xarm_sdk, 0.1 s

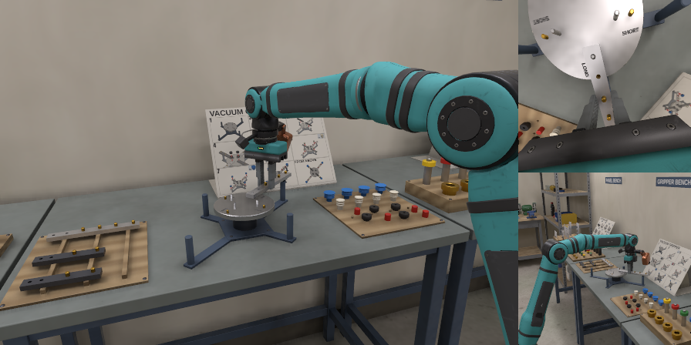R 829 131 84, 0 0 -100, 81 59 0, 23. Camera -25 487 412, 89 -35 -30, -37 -93 -2
arm.set_servo_cartesian([829.5, 130.5, 83.9, -179.8, 0.1, 125.9])
arm.set_gripper_position(181)

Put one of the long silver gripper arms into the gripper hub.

arm.set_servo_cartesian([829.2, 130.5, 77.5, -179.8, 0.1, 125.9])
arm.set_gripper_position(4)
